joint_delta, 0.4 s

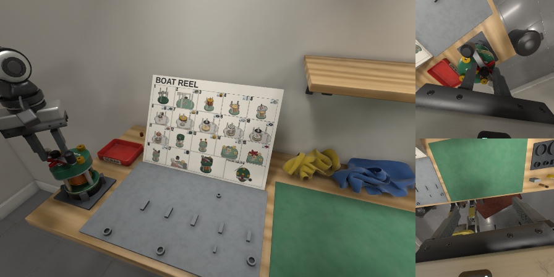R joints 131 64 -98 100 -66 115 -140, 370 -330 362, 0 0 -100, 0 -100 0, 110. L joints 114 78 -113 91 95 -91 -129, 412 471 166, 0 0 -100, -64 77 0, 32. Torso joints 417. Base. Head 13 36. Camera 126 20 481, 79 18 -58, 23 -97 0

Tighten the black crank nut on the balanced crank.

L522496472499506505594491 B500500500
